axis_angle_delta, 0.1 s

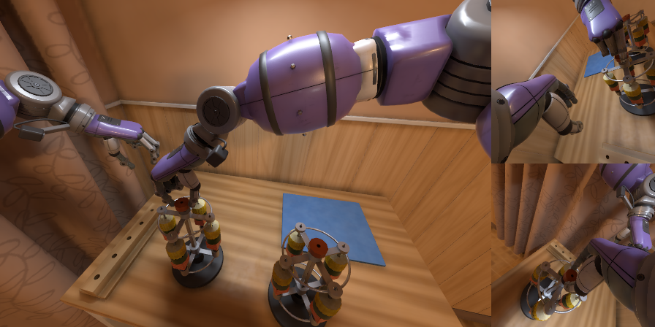R 386 137 245, 0 0 -100, 4 100 0, 15, tips 15 26 124, 15 67 125, 7 45 63, -10 42 56. L 514 276 262, 13 -10 -99, -36 92 -14, 39, tips 15 -20 124, 24 -74 125, 7 -74 125, -10 -40 66. Base. Camera 119 0 529, 82 0 -57, 0 -100 0

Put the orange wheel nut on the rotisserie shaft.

right position: 0.0 0.0 -0.1; gripper: 0.0; thumb: 0.1 1.2 -0.3; index: 0.2 -1.1 -0.3; middle: 0.0 0.0 0.0; ring: 0.0 0.0 0.0
left position: 0.0 0.0 0.0; gripper: 3.9; thumb: 0.0 0.0 0.0; index: 0.0 0.1 0.0; middle: 0.0 0.0 0.0; ring: 0.0 0.0 0.0
base: 0.0 0.0 0.0
